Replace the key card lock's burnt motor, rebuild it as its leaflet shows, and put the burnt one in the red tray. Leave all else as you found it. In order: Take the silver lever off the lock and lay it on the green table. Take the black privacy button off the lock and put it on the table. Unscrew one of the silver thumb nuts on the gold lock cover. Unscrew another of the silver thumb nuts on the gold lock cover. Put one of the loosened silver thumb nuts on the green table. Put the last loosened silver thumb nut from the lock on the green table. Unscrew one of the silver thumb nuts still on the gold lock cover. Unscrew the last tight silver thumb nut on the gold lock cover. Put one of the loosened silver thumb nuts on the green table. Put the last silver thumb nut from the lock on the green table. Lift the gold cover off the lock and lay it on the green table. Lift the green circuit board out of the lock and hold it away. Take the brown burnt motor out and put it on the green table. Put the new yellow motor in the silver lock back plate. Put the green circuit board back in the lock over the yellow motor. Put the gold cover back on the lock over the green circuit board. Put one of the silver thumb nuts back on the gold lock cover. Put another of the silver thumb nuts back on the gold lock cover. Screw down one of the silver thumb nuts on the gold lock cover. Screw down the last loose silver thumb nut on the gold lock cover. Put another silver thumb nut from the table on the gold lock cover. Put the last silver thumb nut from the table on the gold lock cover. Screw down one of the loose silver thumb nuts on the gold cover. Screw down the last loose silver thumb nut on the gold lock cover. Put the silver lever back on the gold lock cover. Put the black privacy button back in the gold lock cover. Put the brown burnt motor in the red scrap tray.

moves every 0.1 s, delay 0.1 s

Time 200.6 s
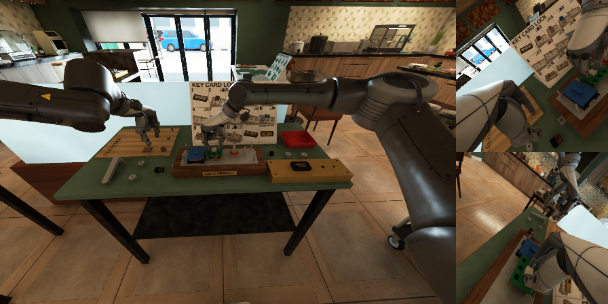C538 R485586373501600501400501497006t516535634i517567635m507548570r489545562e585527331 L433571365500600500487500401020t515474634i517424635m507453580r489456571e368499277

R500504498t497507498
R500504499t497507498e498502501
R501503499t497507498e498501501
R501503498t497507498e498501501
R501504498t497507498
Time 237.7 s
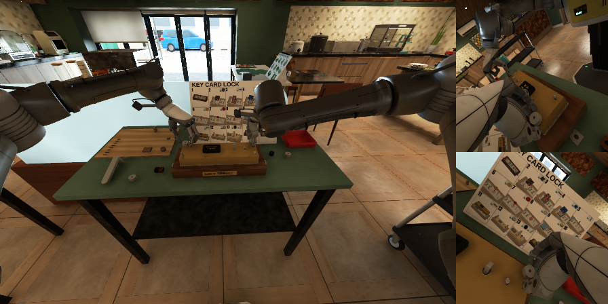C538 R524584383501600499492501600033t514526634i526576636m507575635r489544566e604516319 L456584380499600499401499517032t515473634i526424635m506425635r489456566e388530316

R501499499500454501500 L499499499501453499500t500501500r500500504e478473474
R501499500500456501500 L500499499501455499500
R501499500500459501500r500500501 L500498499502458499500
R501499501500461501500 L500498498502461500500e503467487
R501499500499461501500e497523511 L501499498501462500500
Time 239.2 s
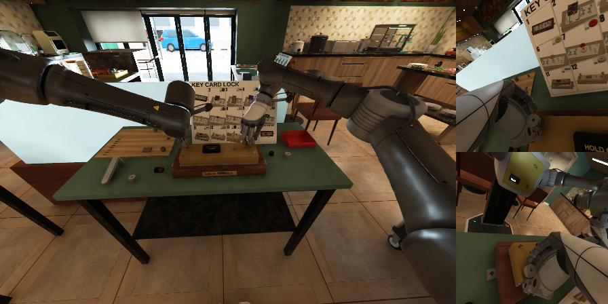C538 R524585382499600501437500423034t514526634i526576636m507575635r489543571e587535332 L455585380501600500560500420032t515473634i526425635m506425635r489456571e397506311

hold
hold
L500499499500500500500
Rt500501500i500498500
R500498499t501505500i500494499m500496500 L499498498t500497500i500504500m501504500
R500497498499500500500i500494499 L500497498
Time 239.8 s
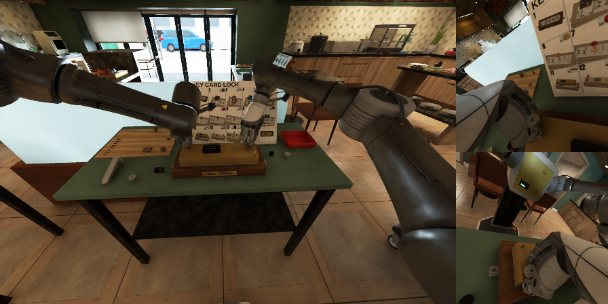C538 R524585382501600501443502418033t515526634i526575636m507575635r489543571e583535333 L456586380500600500566500425032t515473634i526425635m506425635r489456571e401506314

Rt501505500i500494500m500496500 L500497498i500504500m500505500
R500499499500501500500t501504500m500496500 L500498499499501500500t500497500i500504500m500505500
R500499499500502500500t501504500i500496500m500496500 Li500504500m500505500
R500499499500502500500t500499500i499494500m500496500 L500499499500502500500t500502500i500504500m500505500
R500499499500503500500i499499500m500496500 L500499498501503500500i499504500m500505500
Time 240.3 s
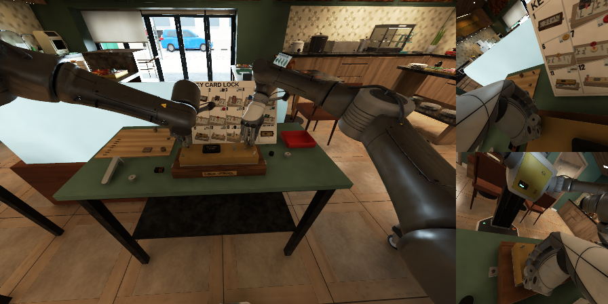C538 R524584382501600500442501418020t515532634i526568636m507569635r489543571e583535333 L455585380500600499566499425022t515470634i526431635m507433635r489456571e401505313

R500499498500504500500t500504499i499498499m500499500 L500499499500504500500i499504500m500499500
R500500499500508500500t501511498i499495498m500497499r500500498 L501499499500509500500i500505500m500499499
R500500499501514500500t501514497i499493498m500495498r500500497 L501499499500514500500t500496500i500501500m500504499
R500499499501523500500t501513497r500500497e520497493 L500499499500522500500t501489498i499503498m499508498r500500497
R500499498500531501500t501514496i499492497m500494497r500500497 L500499499500531500500t501486497i499505498m499509497
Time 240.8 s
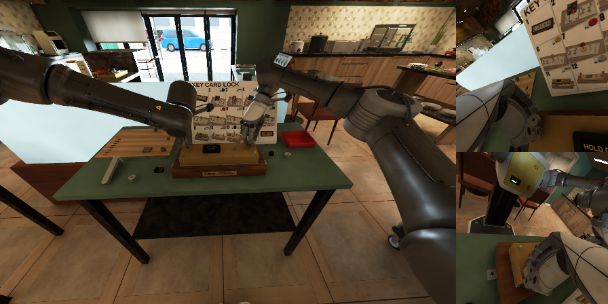C538 R523584382501600501432501427018t516533634i526567636m507567635r489544569e587535332 L456585380500600500554500416021t515472634i526436636m507434635r489456571e397506312

R500499499500535501500t501515495i498491497r500500497e532493485 L499499499500535499500t501485496i499506498m499509496r500500497e472508485
R500499499501536501500t501517495m499493497r500500497 L499499499500536499500t501485496i499506498m500509496r500500497
R501499499501537501500t501517495r500501497 L499499499501537499500t501485496r500500497
R501499499500537501500t501516495r500501497e526485482 L498499499500537499500t500486496r500500497e479507486
R500499499500537501500t501516495i498490497r500501497 L498499499500536499500t500486496r500499497
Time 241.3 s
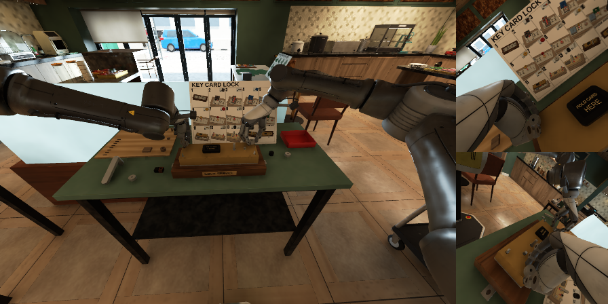C538 R523584383502600500402502481017t516534634i526567636m506567635r489544565e603530324 L456585380499600500494500400017t515469634i525437635m507436635r489456566e383510304

R501499499501537500500t501516495r500501497 L498500499500536499500t500486496r500499497
R501499499501537500500t501516495 L498500499500536499500t500486496r500499497
R501499499501536501500t501516495r500501499e506475486 L498500499500536499500t500486496
R501499499501536501500t500515495r500501499 L498500500500536499500t500487496r500499498
R500499499501536500500t500515495 L498500501499536500500t500487497
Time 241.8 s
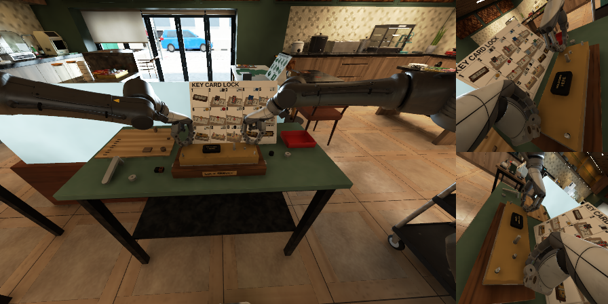C538 R524584383501600499412501547017t516534634i526567636m506567635r489546561e611518315 L456585380499600500433500426017t515469633i526436635m507435635r489455562e379510301

R500499500501537500500t500515495 L498500501499536500500t500487497r500499499
R500499500502537500500t500515495 L499499500499537499500t500487497
R500498500501537500500t500515495 L499499500499537499500t500486496e513527522
R500498500501536500500t500515495m500494497 L499500499499537500500t499488496i498509497
R500498500501536500500t500516495 L499499498499537500500t499489497
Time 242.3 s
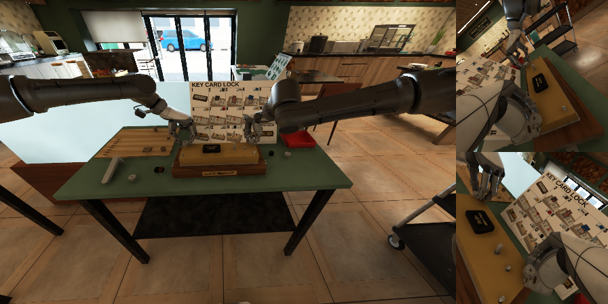C538 R524584383500600499461501592017t516533634i525567636m506566635r489546560e610514314 L456585380500600500401500484016t516467633i526434635m507437635r489454560e381523308

R501498500500537499500t500517495m500495498 L499499498499537500500t499489497e529519525
R500498499500537499500t500517495 L499500499499536500500t499489497
R500499499500536499500t500517495i499491497e467493515 L499499499499536501500t499489497
R501499500500536499500t500517495m500496498 L499499499499537501500t498489497i499511497
R501498499500536499500t500517495 L499499499500536501500t498489497e541506521
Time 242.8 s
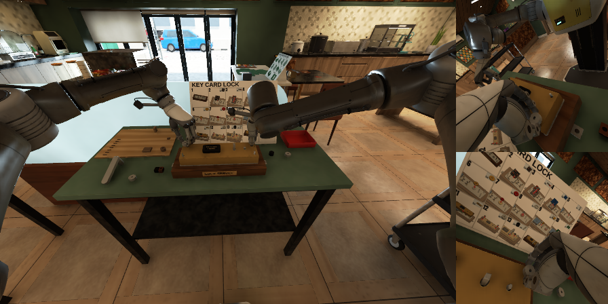C538 R524584382499600500528500596017t516533634i526566636m506566634r489546560e597512321 L456585380501600500413501550016t516467633i525433635m507437635r489454560e394532320

R500498499500524499500t500518494 L498499499500524501500t498489497
R500498499500510499500t500518495 L498499499499510501500t498490497i498511496
Rt500518495 Lt498490497
Rt500518495 Lt498490497
R500499499500500500500t500518494 L500499499500500500500t498490497
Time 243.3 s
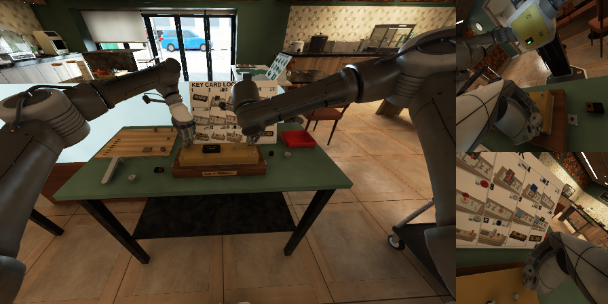C538 R524584382499600501560500580017t516533634i526566635m506565634r489546560e588510325 L456585380501600499436501577016t516467633i526433636m507436635r489454560e405533325

Rt500518494 Lt498490497
Rt500518494 Lt498489497
Rt499517495m500496499 L499499499t498489497
R500499499500500500500t499517495 L500499499500500500500t497489497
Rt499517495 Lt497489497
Rt499517495 Lt497489497
Rt499517495 Lt497489497i498510497
Rt499517495 Lt497489497m500507497
R500499499500499500500t499510497i499495498m500498499 L499499499500499501500t498494498i499506498m500504498
R501499500500497500500t500501500i500499500m500499500 L498499499500498501500t500499500i500501500m500501500
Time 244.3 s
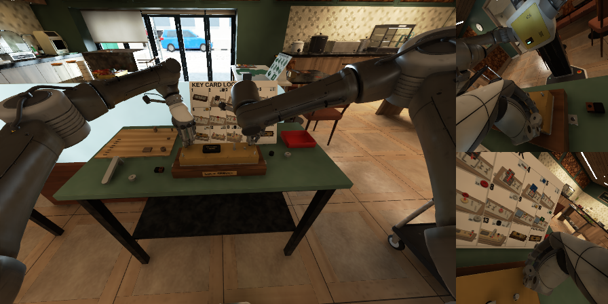C538 R524584382499600501560500580017t516533634i526566635m507566635r489546560e588510325 L457585380502600499436502577016t516467633i526434635m507437635r489454560e405533325

R501499500499495500500t500499500i500501500m500501500 L497499500500496502500t500501500i500499500m500499500
R500498499499493500500 L498499500500493501500
R500498499500490500500t500500499i500501500m500502500 L499498499500489501500t500501500i500500499m500500499
R500497499501485500500i500501500m500502500 L499497498500485500500t500502500i500500499
R500497499500476500500t499496500i500504500m500505500 L499497499500476500500t499505500i500497500m500498499
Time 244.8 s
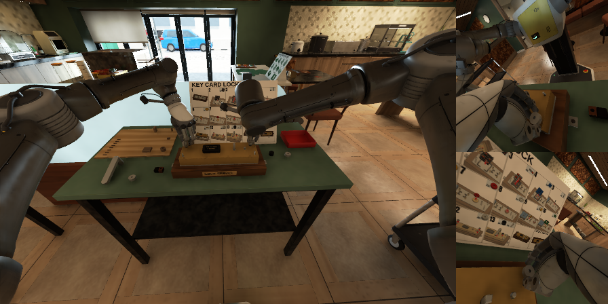C538 R524584382500600500548500588021t515531634i527568636m507567635r489546560e590510324 L456584380500600499427500568021t515469633i526431635m507433636r489454560e402533323

R500498499500465500500t499494500i500507500m500507500r500498505e529506488 L499498499500464500500t499506500i499493500m500492499r500502505e469491482
R501499499500457500500t499496501i499506500 L499498498500456500500m499490499r500503507
R501499498500454501500t500499500m500503501r500499507 L499497498500453500500t500501501i500497500m500493500r500503507
R501499499500453501500r500499506e529508485 L499498498500453499500m500498501r500501506e469480472
R501499499500453501500r500499505 L500499498501453499500
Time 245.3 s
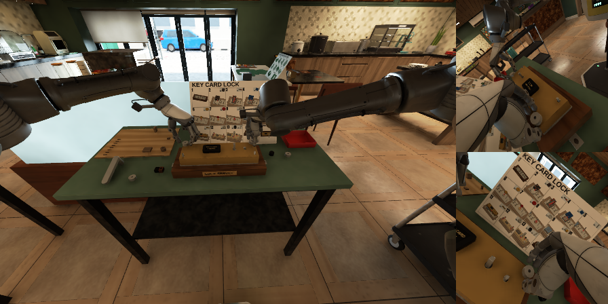C538 R524583383501600500479501598033t515526634i526575636m507575635r489544567e606514317 L455584380499600499400499503035t514474634i526424635m507423635r489457568e386527313

R501499499499454501500r500499503 L500499498501454499500m500501500
R501499499499458501500 L501499498501457499500m500501500e496465480
R501498501500461501500r500500501 L501499498501460499500r500500501e507459485
R501498501500462501500e500523510 L500498498501461500500
R500499499500463501500 L501499497501462500500e506484496
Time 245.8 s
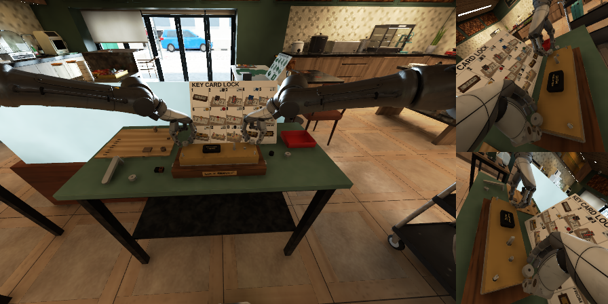C538 R524583383502600500415501553032t515527634i526575636m507575636r489543571e611514313 L455584380499600499428499431033t515474634i526425635m507425635r489457571e380509301

R500500499499461501500 L501500498501461499500
R498500499499457500500 L500500499501457499500
R498500498499454500500 L500499499501454500500
R499499498498453500500 L500499499501453501500e528494519
R499499499498453499500 L501499499500453501500
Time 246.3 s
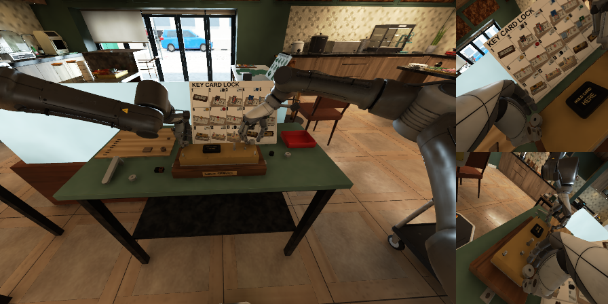C538 R524583383500600502402501478032t515526634i526575636m507575636r489543571e606530322 L455584380501600499498499400033t515474634i526425635m507425635r489457571e384505302

R499499499499453499500e447511526 L501498499500453501500e542490522
R499501498499459499500e451502520 L500499499500459501500
R499501498499470498500 L500501498500470502500
R499501497499482498500 L500501498500482502500
R499500498500492498500 L500500499500492501500
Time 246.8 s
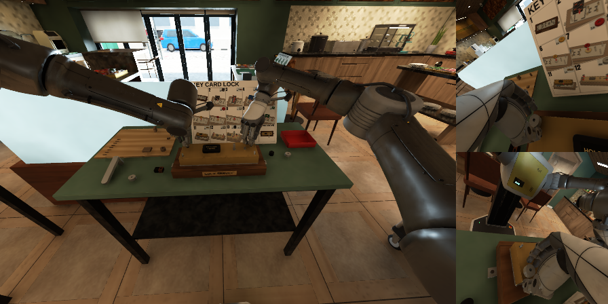C538 R524584382500600501440501420032t515526634i526575636m507575636r489543571e585534332 L455584380501600500563500422033t515474634i526425635m507425635r489457571e401501311

R499499498500498499500
hold
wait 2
Rt500501500i500497500m500498500 L500500499t500497500i500502500m500502500
Rt501504500i500494500m500495500 Lt501494500i500505500m500505500
Ri500494500m500495500 Li500505500m500505500
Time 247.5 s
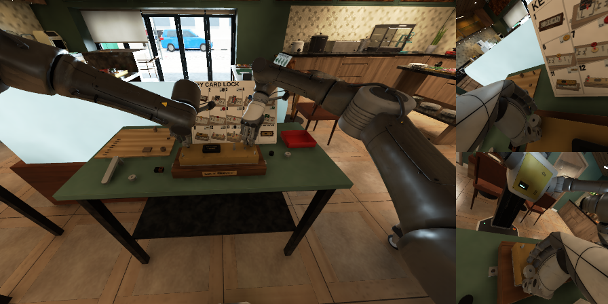C538 R523584382501600501443501418031t515527634i526574636m507574636r489543571e582534333 L455584380500600500566500425032t515473634i526425635m507425635r489457571e403501312

R500499499500501500500t501504501i500494500m500494500 L500499499500501500500t500499500i500505500m500505500
R501500499500502500500t501503501i500494500m500494500 Li500505500m500505500
R501500499500502500500t501504500i500496500m500494500 L500500499500502500500i500505500m500505500
R501500499500503500500i500499499m500499499 L500499499500503500500i500505500m500505500
R501500499500505500500t501508498i499495498m500496498r500500499 L500499499500505500500i500505500m500506500
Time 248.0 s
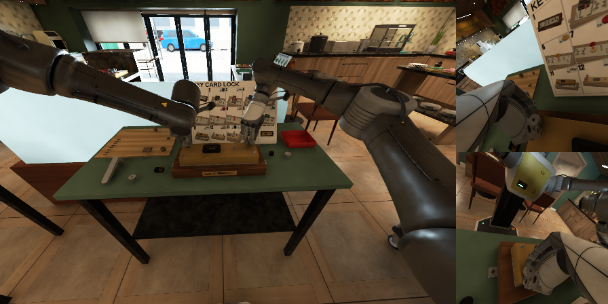C538 R524584382501600500441501419019t515531635i526567636m507567636r489543571e583534333 L456585380500600500565500424021t515471635i526433636m507434636r489457571e403501312

R501500499500509500500t501514496i499492498m500493497r500500497 L500499499500510500500i499500500m500503500
R500499499500515500500t502518494i498489497m500490496e511498496 L500499498500515500500t501491498i499503499m500502498r500499499
R500499498501524500500t502517495r500500497 L501499498500524500500t502484496i499506498m500504497r500500497
R501499498501532500500t501517495r500500497 L501499499500532499500t502481495i498510497m500507496r500500497e474507488
R501499499500536501500t501517495r500500497e533493484 L500499499500536499500t501482495m499508496r500500497
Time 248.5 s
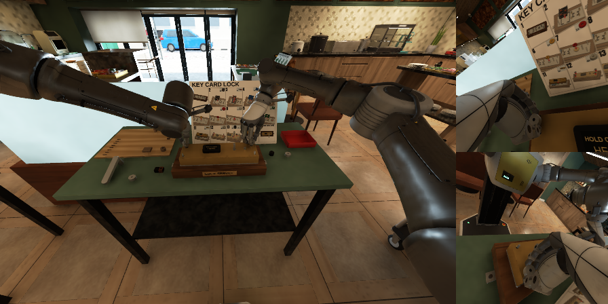C538 R523584382501600500424501435017t516533634i526566636m507567636r489543568e590533331 L455585380499600499544500410017t515469634i526435636m507436635r489456570e397502309

R501499499500537501500t502518495r500500497 L500499499501536499500t501483495r500500497
R501499499501537501500t502518494m499491496r500501497e528485482 L500499499500536499500t501484495r500500497
R501499499501537501500t501517495r500501497 L499499499500537499500t501484495i499510496r500500497
R501499499501537501500t501517494r500501497 L499499499500537499500t501484495r500499497e487503490
R501499500501537501500t501517495r500501498 L499499499500536499500t501484495r500499497
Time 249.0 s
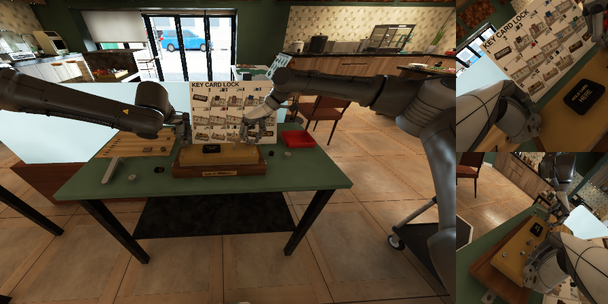C538 R524584383502600500400502497017t516533634i526566636m507567635r489544563e606526321 L456585380499600500478499402016t516468634i526435636m506436635r489457565e383506302

R501499500501537500500t501517495 L499499499500536499500t500485496r500499497
R501499500501537500500t501517495r500502499e503472487 L499499500500536499500t500485496r500499498
R501499499501537501500t501517495 L499499500500536500500t500485496
R501499499501536501500t501517495 L499499500500536500500t500485496r500498499
R501499499501536500500t501517495 L499499500499536500500t500485495
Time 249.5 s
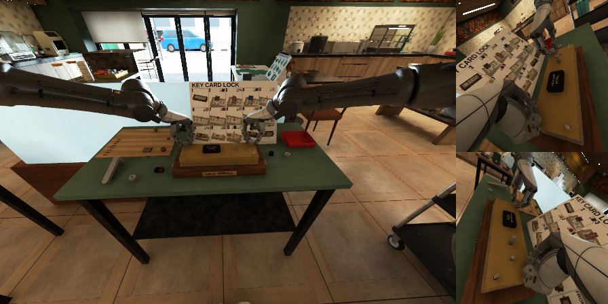C538 R524585383501600499421501561017t516534634i526567636m507566635r489546560e610513313 L456585380499600500422500438015t516467634i527435635m506436635r489455561e381508301

R501499500501537500500t501517495 L500499500499536499500t500485495
R501499499501537500500t501517495 L500499500499537499500t500486495
R500499499501536500500t501517495e483498511 L500499500499537499500t500485496e520525525
R500499499501536500500t501517495 L500499499499537500500t499486496i497511496
R500499499500536500500t501517494m500493497 L500499499499536500500t499486496m501508497
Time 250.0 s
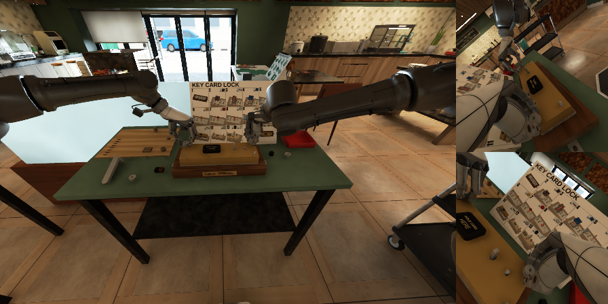C538 R524584383500600499477500597016t516533634i526566636m507566635r489547560e607511315 L456585380500600501400500501015t516467634i527435636m506436635r489453560e383524311

R500499499500537499500t501517494e468492515 L500499500499536501500t499486496
R500499499500537499500t501518494 L499499499499537501500t499486496
R500499499500536499500t501518495 L499499499499537501500t499486496i497512496e541509523
R500499499500533499500t501518495 L500499499499534501500t499487496m499508497
R500498499500521499500t501518495 L500499499499522501500t499487496m499509496
